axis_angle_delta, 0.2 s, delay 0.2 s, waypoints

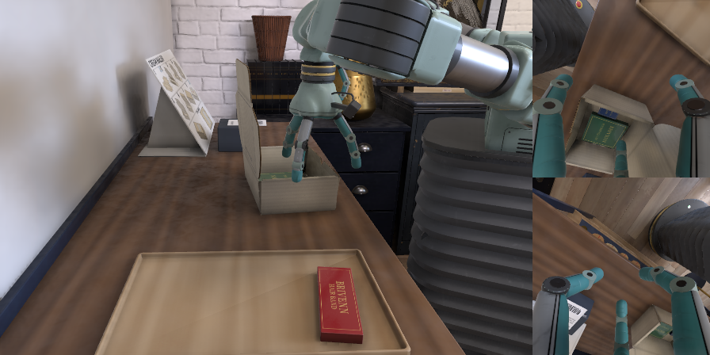R 525 -217 156, 0 0 -100, -58 82 0, 59, tips 0 -37 146, 33 19 147, -32 19 146. L 392 269 118, 1 0 -100, 1 100 0, 142, tips 0 82 146, 71 -41 147, -71 -41 147. Base. Camera 142 1026 370, 39 -86 -34, -91 -42 1

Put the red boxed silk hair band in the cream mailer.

right position: 0.0 0.0 0.0; rotation: -0.44 -0.56 -0.70 0.2; gripper: 6.0; thumb: 0.0 0.0 0.0; index: 0.0 0.0 0.0; middle: 0.0 0.0 0.0
left position: -4.6 8.8 -1.2; rotation: 0.28 0.60 -0.75 0.9; index: -0.1 0.1 0.1; middle: 0.1 0.0 0.0
base: 0.0 0.0 0.0
